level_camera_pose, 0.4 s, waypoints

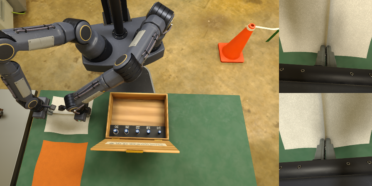R -525 988 275, 0 100 0, -6 0 -100, 2. L -311 988 262, 0 100 0, 6 0 100, 2. Base. Camera 1002, -1 93 37, 100 1 0
R369747319500600500494500400002 L422747315500600500506500600002 B500500500

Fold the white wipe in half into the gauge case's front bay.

R368739319500600500494500400003 L422739316500600500506500600003
